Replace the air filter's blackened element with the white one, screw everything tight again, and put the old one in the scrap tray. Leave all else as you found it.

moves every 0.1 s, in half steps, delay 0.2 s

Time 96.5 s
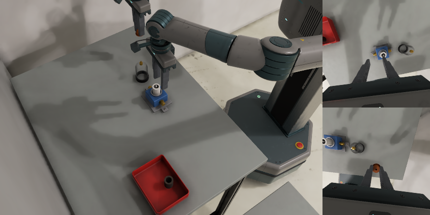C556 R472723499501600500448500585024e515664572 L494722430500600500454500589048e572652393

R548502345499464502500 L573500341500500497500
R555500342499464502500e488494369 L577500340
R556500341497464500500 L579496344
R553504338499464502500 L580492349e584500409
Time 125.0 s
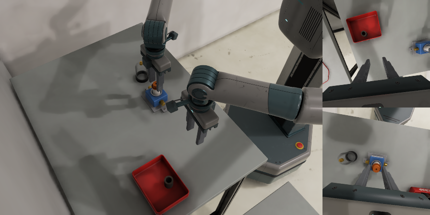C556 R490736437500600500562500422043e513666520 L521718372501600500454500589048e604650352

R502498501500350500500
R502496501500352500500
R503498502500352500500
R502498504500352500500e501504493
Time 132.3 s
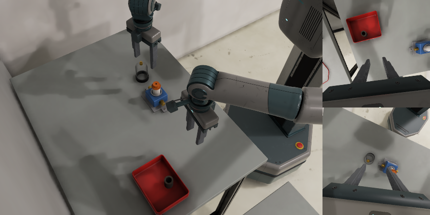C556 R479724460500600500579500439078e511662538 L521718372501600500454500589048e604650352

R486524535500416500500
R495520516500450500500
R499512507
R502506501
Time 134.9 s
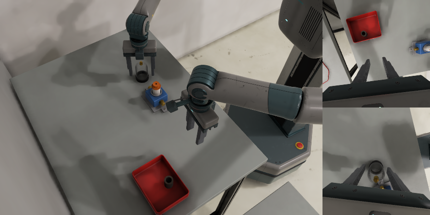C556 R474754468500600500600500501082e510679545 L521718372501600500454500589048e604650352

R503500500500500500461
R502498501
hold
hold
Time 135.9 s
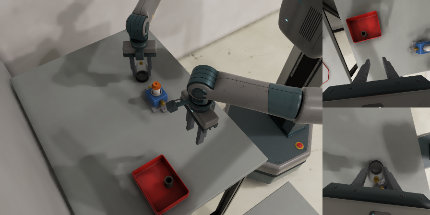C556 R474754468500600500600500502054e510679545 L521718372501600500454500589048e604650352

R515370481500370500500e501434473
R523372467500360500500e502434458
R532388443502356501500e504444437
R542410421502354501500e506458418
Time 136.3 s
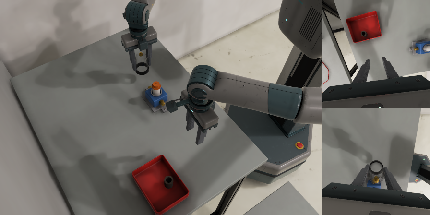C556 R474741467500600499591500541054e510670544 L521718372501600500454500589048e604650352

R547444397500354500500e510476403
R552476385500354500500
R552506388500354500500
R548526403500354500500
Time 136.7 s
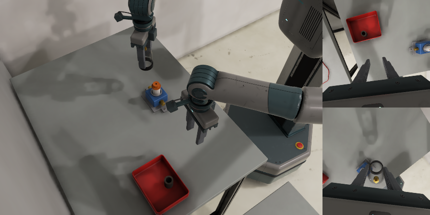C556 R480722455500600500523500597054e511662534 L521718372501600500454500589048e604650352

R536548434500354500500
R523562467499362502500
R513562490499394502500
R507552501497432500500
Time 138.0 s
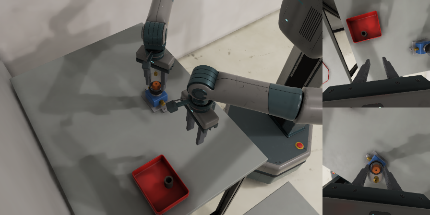C556 R489736437500600501411500546054e513671519 L521718371501600500454500589048e604650352

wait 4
R503500502
R505504504
R505508504
R505512504
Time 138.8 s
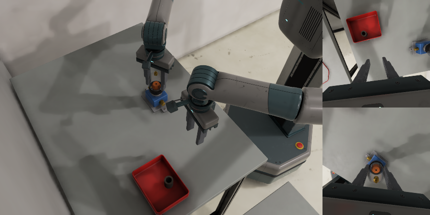C556 R489736437500600501411500546054e513671519 L521718371501600500454500589048e604650352

R503514502
R502514501
R500514503
R500512503
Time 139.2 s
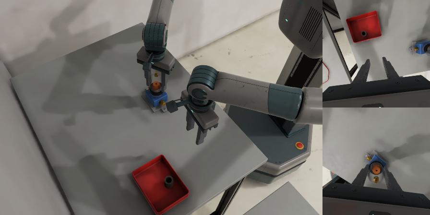C556 R490739437500600501411500546054e512672519 L521718372501600500454500589048e604650352

R500508503
hold
R503500502
hold
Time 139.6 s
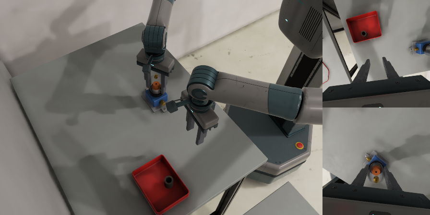C556 R489741437500600501411500546055e512673519 L521718371501600500454500589048e604650352

hold
R503500502500546500500
R503500502500592500500
R503500502500630500500
R503500502500644500500
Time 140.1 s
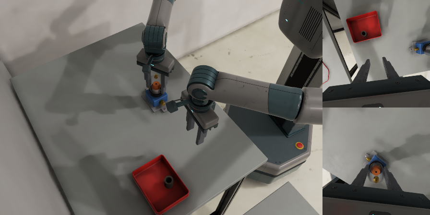C556 R489741437500600501413500550054e512673519 L521718371501600500454500589048e604650352

R503500502500648500500
R503500502500650500500
R504500501500648500500
R504500501500648500500e502496491 Le495504503
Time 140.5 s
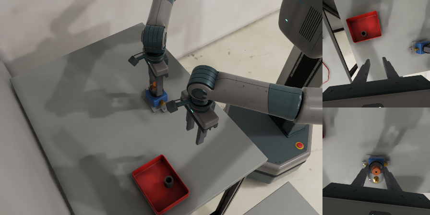C556 R489741437501600500471500596054e512673519 L521718372501600500454500589048e604650352

R504500501500648500500
R504500501500648500500
R503500500500648500500
R503498500500648500500
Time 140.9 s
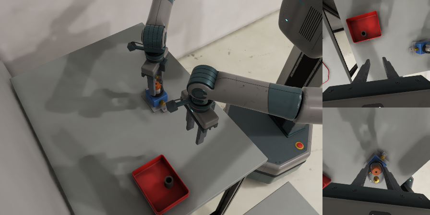C556 R489741438501600500552500586054e512673520 L521718372501600500454500589048e604650352

R503498500500648500500
R503498500500650500500
R501498498500650500500
R501498498500650500500
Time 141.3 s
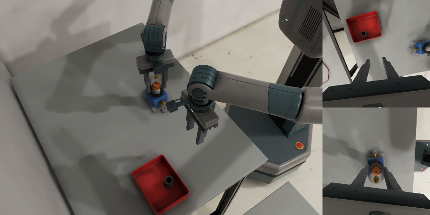C556 R490741438500600499598500519054e512672520 L521718372501600500454500589048e604650352

R500498497500648500500
R500498497500648500500
R501498498500648500500
R500496500500648500500
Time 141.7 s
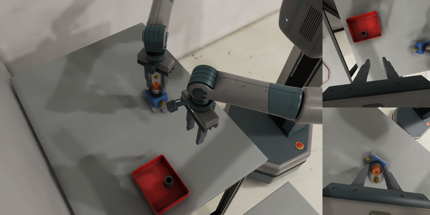C556 R490741437500600500580500440054e512672520 L521718372501600500454500589048e604650352

R500496500500648500500
R500494500500648500500
R500494500500650500500e503490492
R500492500500650500500
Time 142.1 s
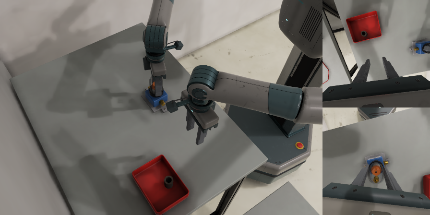C556 R490741437499600500520500402054e512672520 L521718372501600500454500589048e604650352

R499492502500650500500
R499490502500648500500
R500490503500646500500
R500490503500616500500
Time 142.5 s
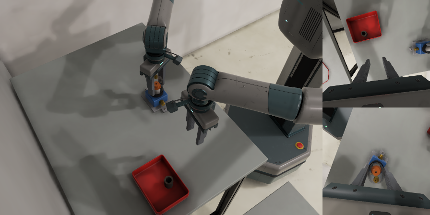C556 R490741437500600500432500427054e512671520 L521718371501600500454500589048e604650352

R500490503500570500500
hold
R502490504500510500500
hold
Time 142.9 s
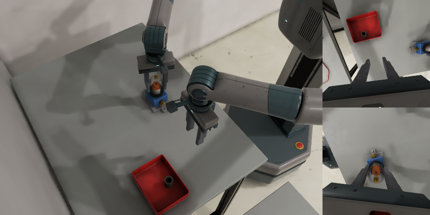C556 R490741437500600501401500486054e513670519 L521718371501600500454500589048e604650352

hold
hold
R503496502
hold
hold
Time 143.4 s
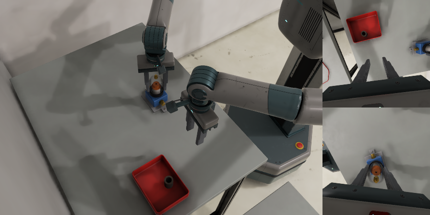C556 R490741437500600501401500490054e513670520 L521718371501600500454500589048e604650352

hold
R503498502
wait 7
R502498501500500500514
hold
hold
hold
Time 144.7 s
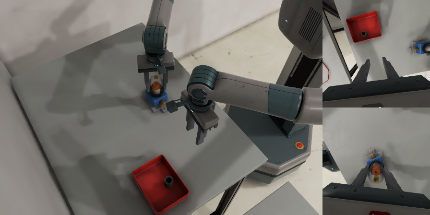C556 R490741437500600501401500490056e513670519 L521718372501600500454500589048e604650352

hold
R502496504500472500500
R502492504500426500500
R503492502500386500500
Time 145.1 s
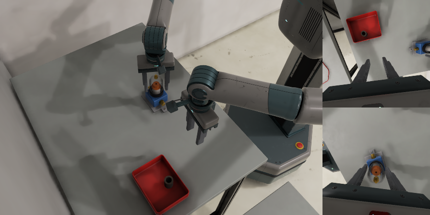C556 R490741437500600501401500490068e513670519 L521718372501600500454500589048e604650352

R502494501499364502500
R503496500498356499500
R502496501498354499500
R502496501500354500500
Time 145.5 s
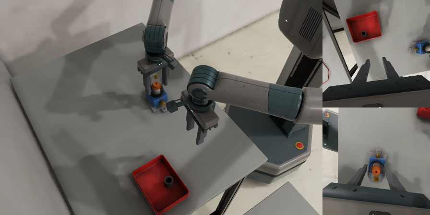C556 R490740437500600500424500435068e513670519 L521718372501600500454500589048e604650352

R502498501499354502500
R500498503499354502500
R502498504500352500500
R503498502500352500500
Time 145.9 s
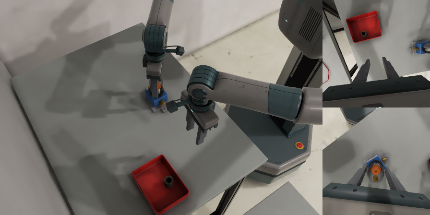C556 R490740437500600500496500400068e512671520 L521718372501600500454500589048e604650352

R503500502500352500500
R502500501500354500500
R502500501500354500500
R502498501500354500500
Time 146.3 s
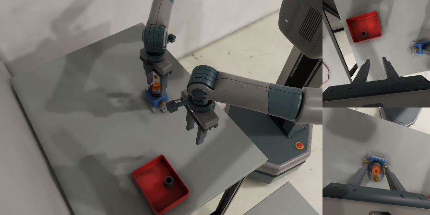C556 R490740437500600500571500430068e512672520 L521718372501600500454500589048e604650352

R502498501500354500500
R502498501500354500500
R502500501500354500500
R502500501500354500500
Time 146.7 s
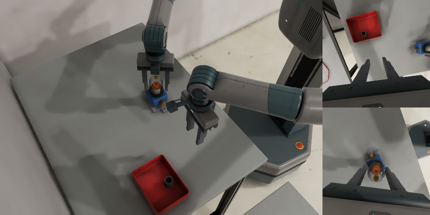C556 R490740437500600500600500505068e512673520 L521718372501600500454500589048e604650352

R502500501500352500500
R502498501500352500500
R502498501500354500500
R502498501500372500500
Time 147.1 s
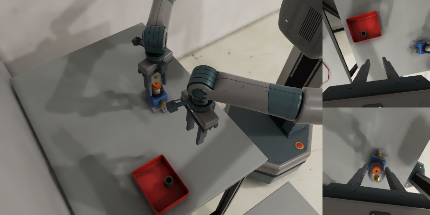C556 R490741437500600500572500569068e512673519 L521718372501600500454500589048e604650352

R502498501500402500475
R502498501500438500500
hold
hold
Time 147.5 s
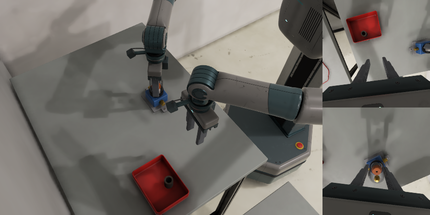C556 R490741437500600500502500600054e512674519 L521718372501600500454500589048e604650352

R503498500
R503498500500528500500
R503498500500574500500
R502498497500618500500e503494492
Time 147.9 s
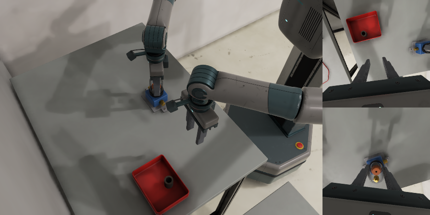C556 R490741437500600501493500600053e512674519 L521718372501600500454500589048e604650352

R502498497500642500500
R501498498500650500500
R501498498500652500500
R501498498500654500500
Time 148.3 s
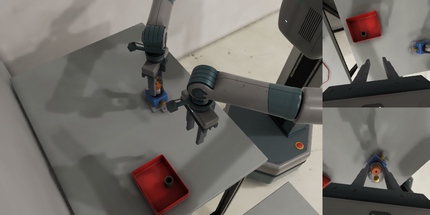C556 R490741437500600500551499586053e513673519 L521718372501600500454500589048e604651352

R501498498500654500500
R501498498500654500500
R501496498500654500500
R503496500500654500500
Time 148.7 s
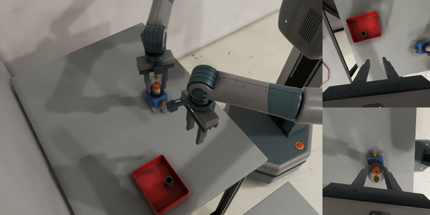C556 R490741437501600500598499518053e512673519 L521718372501600500454500589048e604651352

R504496498500654500500
R504496498500654500500
R502496497500654500500
R503496500500654500500
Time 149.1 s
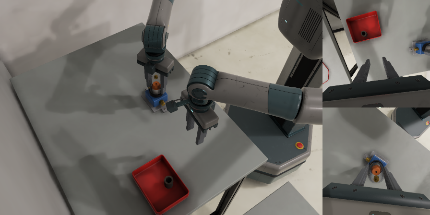C556 R490741437500600500579500438053e512672520 L521718372501600500454500589048e604651352

R503496500500654500500
R503496500500654500500
R503498500500654500500
R503498500500654500500
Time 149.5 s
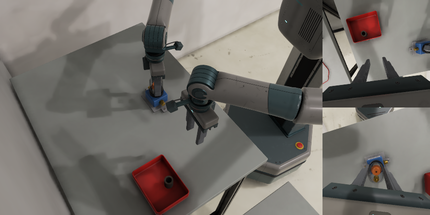C556 R490741437500600500505500400053e512672520 L521718372501600500454500589048e604651352

R503498500500654500500
R503498500500654500500
R503498500500652500500
R503498500500624500500
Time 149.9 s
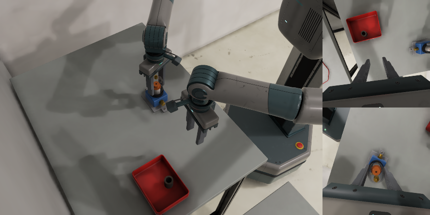C556 R490741437500600500428500430053e512671520 L521718372501600500454500589048e604651352

R503498500500578500500
hold
hold
hold
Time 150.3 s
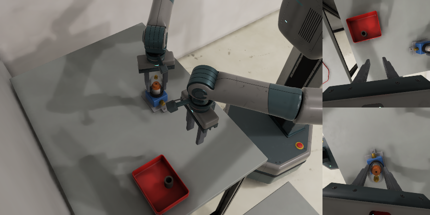C556 R489741437499600500401500486053e512671520 L521718372501600500454500589048e604651352

hold
R503496500500502500515
hold
hold
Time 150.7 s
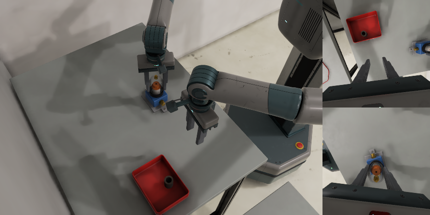C556 R489741437499600500401500488053e512671520 L521718372501600500454500589048e604651352

hold
R502498504500490500500
R502498504500450500500
R502498501500406500500
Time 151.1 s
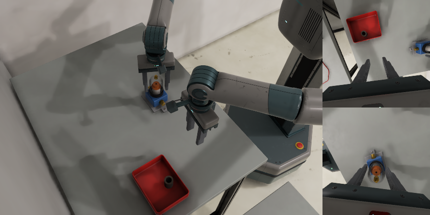C556 R490741437500600500401500489068e513671519 L521718371501600500454500589048e604651352

R502500501500374500500
R502498501500360500500
R503498502500356500500
R503498502500354500500
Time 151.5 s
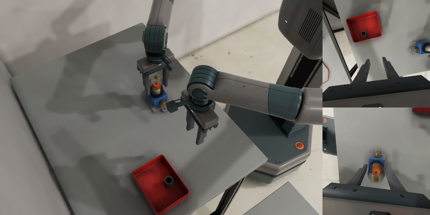C556 R490741437500600500413500451068e513671520 L521718372501600500454500589048e604651352

R502498501500354500500
R502500501500354500500
R502500501500354500500
R502500501500354500500
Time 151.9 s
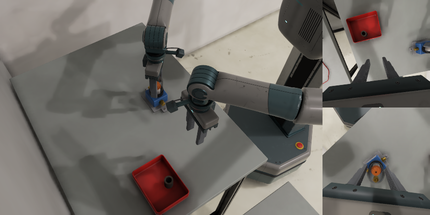C556 R490741437500600500486500401068e512672520 L521718372501600500454500589048e604651352

R502498501500354500500
R502498501498354499500
R503498502498354499500
R502498504498354499500
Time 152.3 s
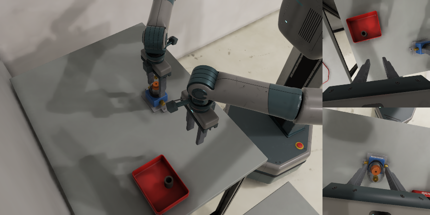C556 R490741437500600500563500423068e512673519 L521718372501600500454500589048e604651352

R502498504500354500500
R502498504500354500500
R502498501500354500500
R502498501500354500500
